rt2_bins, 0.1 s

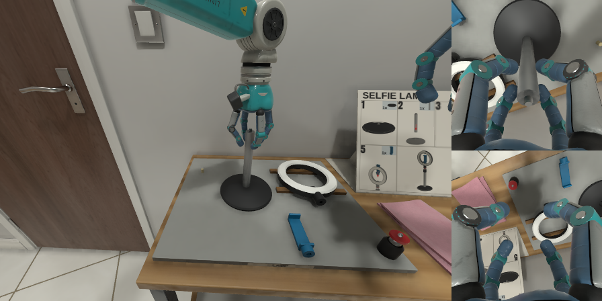R 356 -254 303, 0 0 -100, 89 45 0, 53, tips 0 -33 124, 33 0 123, 0 33 123, -33 0 123. L 514 -37 174, 0 0 -100, -31 95 0, 31, tips 0 22 123, 22 0 123, 0 -22 123, -22 0 123. Base. Head 3 29. Camera 168 4 334, 88 4 -48, 5 -100 0

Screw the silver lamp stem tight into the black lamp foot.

0 128 128 128 128 128 128 148 128 128 128 128 128 128 128 128 128 128 128 128 128 128 128 128 128 125 209 128 126 128 126 128 128 128 130 128 130 128 128 128 128 128 128 128
